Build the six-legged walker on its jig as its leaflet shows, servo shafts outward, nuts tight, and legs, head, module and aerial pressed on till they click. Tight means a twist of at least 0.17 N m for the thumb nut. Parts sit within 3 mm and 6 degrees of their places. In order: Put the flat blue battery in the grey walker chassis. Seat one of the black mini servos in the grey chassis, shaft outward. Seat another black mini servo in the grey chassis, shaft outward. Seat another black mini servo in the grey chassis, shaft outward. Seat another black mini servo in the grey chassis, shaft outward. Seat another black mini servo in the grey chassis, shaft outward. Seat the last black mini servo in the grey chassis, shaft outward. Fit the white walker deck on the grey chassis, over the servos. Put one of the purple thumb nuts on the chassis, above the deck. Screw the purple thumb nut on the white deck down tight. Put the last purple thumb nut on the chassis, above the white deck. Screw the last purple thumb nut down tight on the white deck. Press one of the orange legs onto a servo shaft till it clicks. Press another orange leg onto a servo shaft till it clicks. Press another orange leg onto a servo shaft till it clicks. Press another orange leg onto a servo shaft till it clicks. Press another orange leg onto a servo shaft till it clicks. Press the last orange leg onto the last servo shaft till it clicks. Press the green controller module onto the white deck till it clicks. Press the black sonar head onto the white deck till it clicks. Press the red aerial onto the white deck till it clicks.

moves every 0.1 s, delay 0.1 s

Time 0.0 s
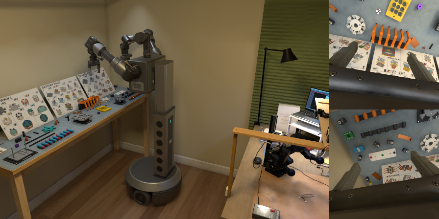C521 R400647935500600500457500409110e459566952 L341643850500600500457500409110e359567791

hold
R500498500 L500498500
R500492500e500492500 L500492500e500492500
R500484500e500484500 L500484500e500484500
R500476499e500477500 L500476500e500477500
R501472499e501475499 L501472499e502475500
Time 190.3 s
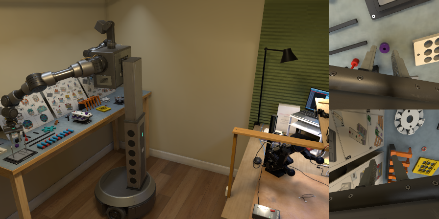C521 R323676879500600500599500483034e366582914 L251715651500600500418500443034e302610652

hold
L501503499
hold
hold
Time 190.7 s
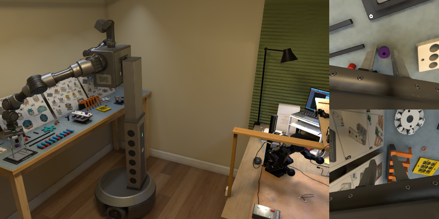C521 R323677879500600500599500483034e365581914 L251720651500600500418500443034e301613656

L500500500500500500466
hold
hold
hold
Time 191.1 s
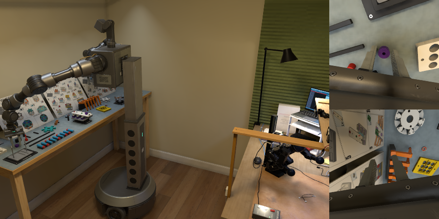C521 R323676879500600500599500483034e365581914 L251720651500600500418500443026e301613656

hold
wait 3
L500491500
L500480500
L500463500
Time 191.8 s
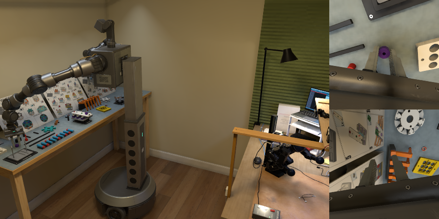C521 R323676879500600500599500483034e365581914 L251719651500600500418500443024e302612655

L501450502
L505442509
L510444520
L517459537500499499500
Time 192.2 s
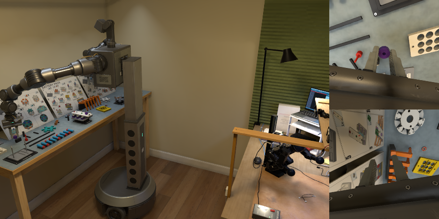C521 R323676879500600500599500483034e365581914 L252697653499600500418499443024e306595645

L523478552e503484496
L527492561500499499500e496492502
L527498562500499499500e492499509
Re500499500 L527500562e489501514
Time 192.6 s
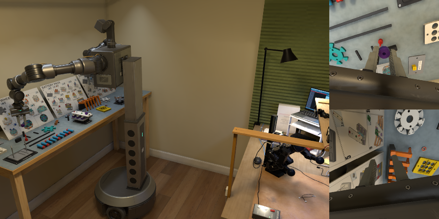C521 R323676879500600500599500483034e365582914 L260689670500600500419499442024e307591644

L528501561501499500500e486501518
L528500562
L528500562500498499500
L528501562
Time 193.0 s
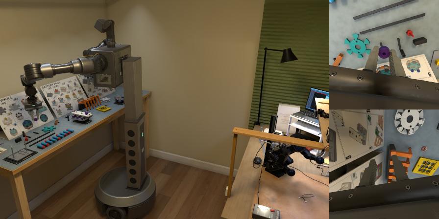C521 R323676879500600500599500483034e365581914 L271689695499600500420499441024e302592651

L527500562e479504540
L528500561501499500500e480503543
L529500561e481504548
L530500560e483506552
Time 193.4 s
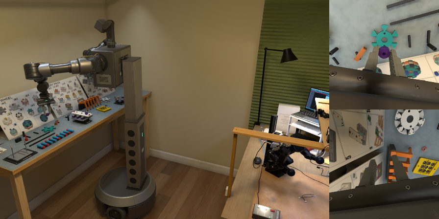C521 R323677879500600500599500483034e365581914 L282689721500600499421500439024e293594667

L531499559500499500500e484497560
L534499557e487493565
L537497554500499499500e492494563
L544496549
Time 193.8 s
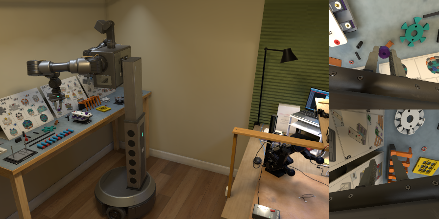C521 R323676879500600500599500483034e365581914 L296689747500600499422499438024e286593698

L550498541501499500500
L548509532e504508553
L541520523500499500500e506509548
L525525512e505514529
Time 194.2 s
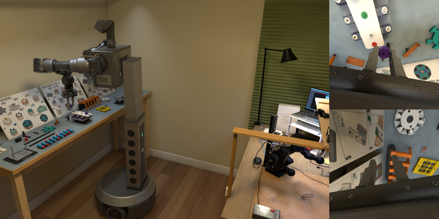C521 R323676879500600500599500483034e365581914 L313689762499600500422500437024e286595715

L510522504
L501513499
hold
L500500499
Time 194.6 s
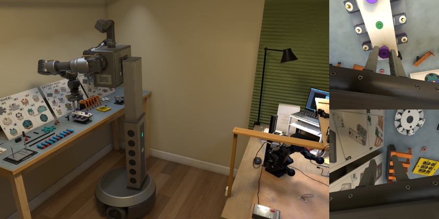C521 R323677880500600500599500483034e365581914 L320698766500600500423500437024e288600723

hold
hold
hold
L499501500
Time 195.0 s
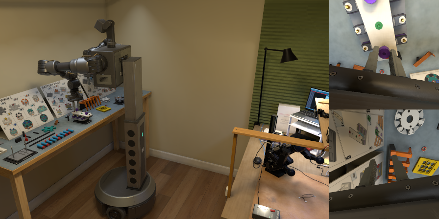C521 R323676879500600500599500483034e365581914 L320698765500600500423500437024e288600722

L500502499
L500504499
L500505500
L500505500
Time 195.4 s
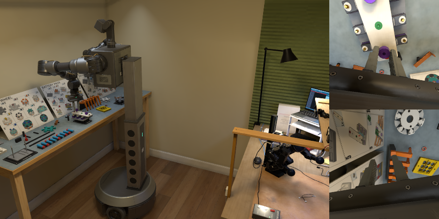C521 R323676879500600500599500483034e365581914 L320699765500600500423500437024e288601722

L500505500
L500504500
hold
hold
